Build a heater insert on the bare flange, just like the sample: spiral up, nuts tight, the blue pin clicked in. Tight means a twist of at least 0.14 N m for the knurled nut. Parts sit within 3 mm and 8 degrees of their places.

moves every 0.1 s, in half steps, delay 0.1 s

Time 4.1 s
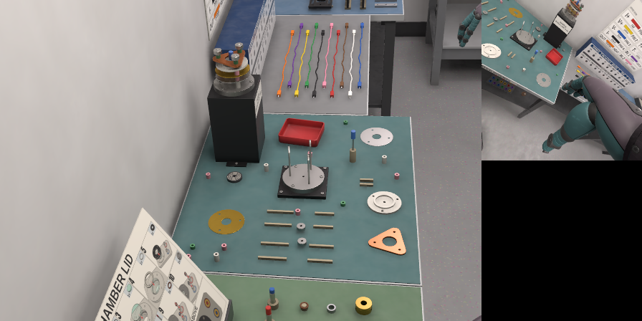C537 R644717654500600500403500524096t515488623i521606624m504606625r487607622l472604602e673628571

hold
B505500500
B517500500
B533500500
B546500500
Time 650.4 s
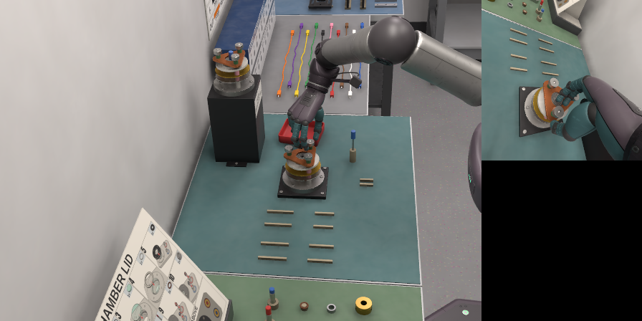C537 R525765625500600500433500426036t515521624i523573625m506573625r490541566l479539560e567670576

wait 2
R504498501t500501500
Rt500507499i500497499m500497499r500500499l500500499
R506498502t500504500i500496500m500496500r500500501l499500500
Rt500503501m500496501l500500501
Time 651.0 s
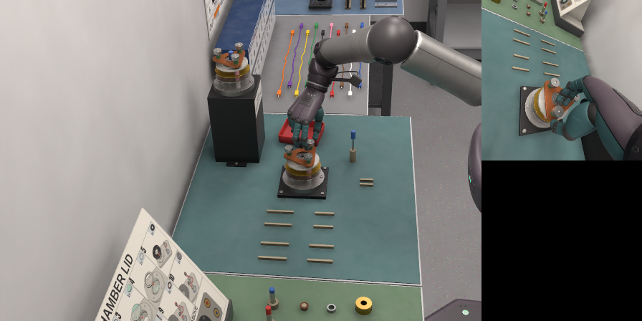C537 R526765625500600500434500425029t515526624i523570625m506571624r490540565l479539559e567670576

Rt500502501i500497501m500497501r500500501l500500501
Rt500503500i500496500m500496500l501500500
Rt500505500i500495500m500495500
Rt500505500i500495500m500495500
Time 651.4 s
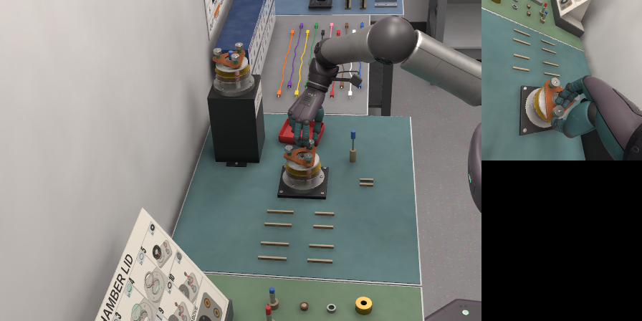C537 R526765625500600500434500425022t515528624i523566625m506566625r490540566l479539560e567670576

Ri500495500m500495500
Rt500504500i500495500m500495500
Rt499500500i500499500m500495500
Rt501511497i499495498m500496498r500500499l500500499
Rt502523491i498489496m499491495r500500497l500500497
Rt502524491m499491495
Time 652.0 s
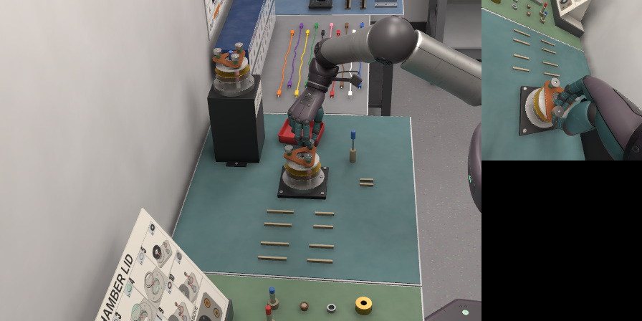C537 R526765625500600500434500425015t515531625i523562625m506561625r490540566l479539559e567670576

Rt502521492r500500497l501500497
Rt503521492i498488496m500490496r500500497l501501497
hold
Rr500500497l500500498
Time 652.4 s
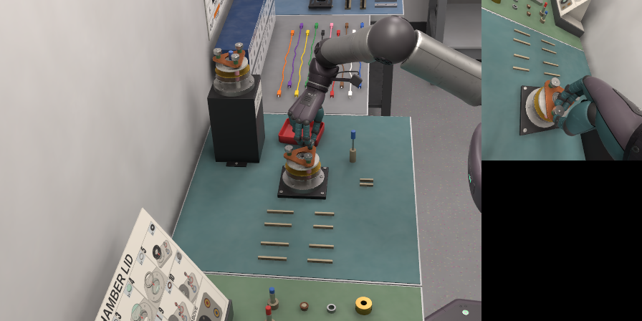C537 R526765625500600500434500425013t514533624i523562625m506561625r490540561l479540555e567670576

Rr500500497l500500498
hold
R503498499499508502500t504521492r500501497l500501498
R503498499499516502500
R503498499500524500500
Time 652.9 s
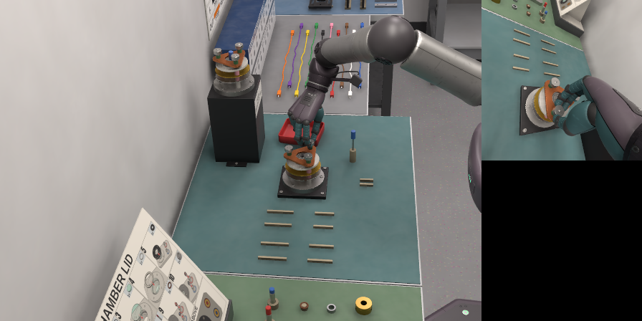C537 R526765625500600500432500427013t514533624i523561625m506561625r490541558l479540552e567669576

R503500499500526500500r500501499l500501499
R502500501500526500500t505524491i498488496m499489495
R502498501500526500500t506528489i498487495m499487494r499501499e502496482
R502498501500526500500t507531487i498486495m499486493r499501499
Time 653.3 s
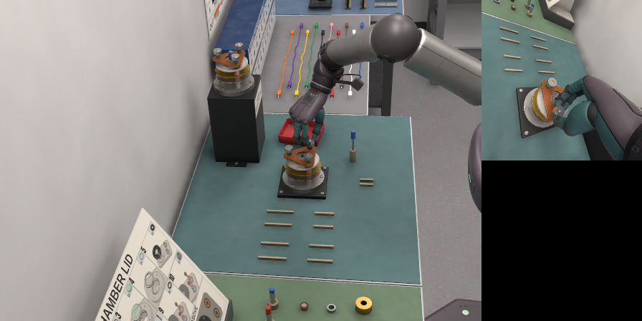C537 R526765625500600500422500438013t513533624i523560625m506561625r490542557l478541551e568667574

R500500500500526500500t507530487m500485493
R499498502500526500500
R501498503500526500500
R501498503500528500500
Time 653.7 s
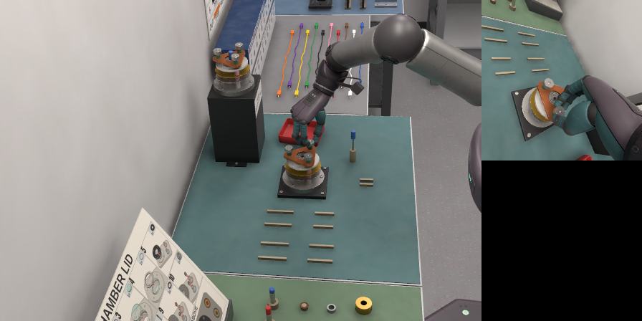C537 R526765624500600499413500451012t516533624i523559625m507561625r490542556l478542551e569666571

R501498503502526501500
R501498503502522501500
R501498503502516501500i498489496m498483492
R501498504500512500500
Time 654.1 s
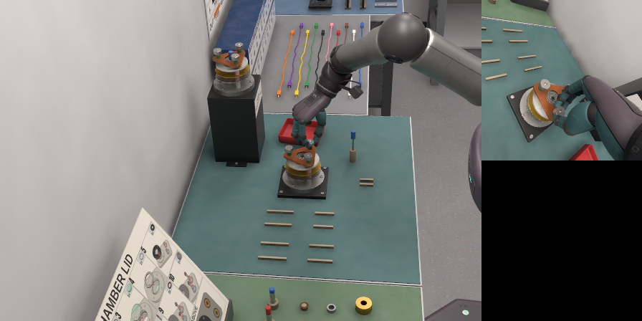C537 R526765624500600500407500464012t514533624i523558625m507562625r490542556l478542551e570664568

R501498504500510500500e499504491
R501498503500508500500
R501498503500508500500
R501498503500510500500
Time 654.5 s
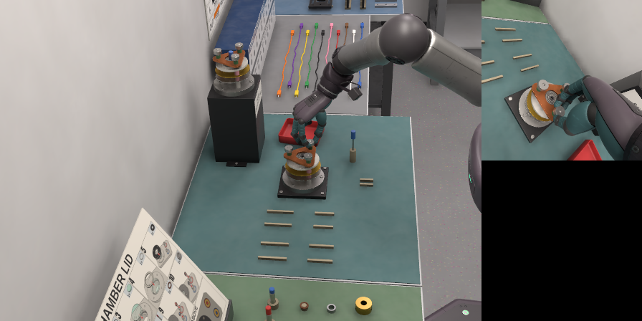C537 R526765624500600500405500469011t513533624i524558625m507562625r490542556l478542551e571664566

R501498503500510500500t509530487m498483491
R501498503502510501500
R501498504502508501500
R501498503500508500500
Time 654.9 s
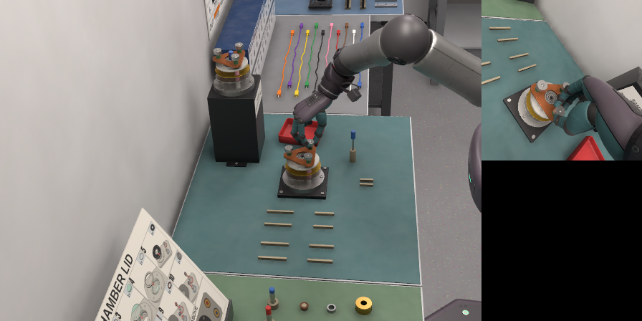C537 R526765624500600500403500474010t513534624i524558625m505561624r490542556l478542551e571664565

R501498503500510500500
R501498503500516500500i497489495m500485493
R501498503500520500500
R501498504500520500500
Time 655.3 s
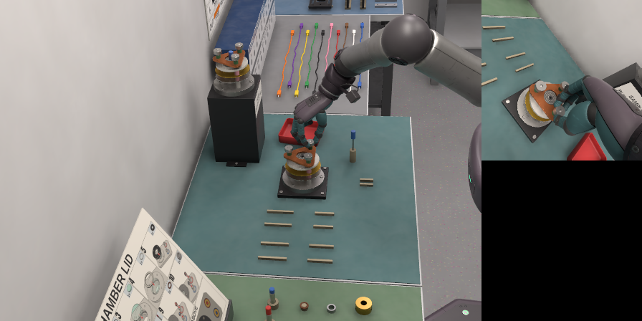C537 R526765624500600500402500481010t513534624i524558625m504561624r490542556l478542551e572663564

R501498504501516503500
R501498504501512503500
R499498504502510501500
R499498504500510500500t510529487i497488495
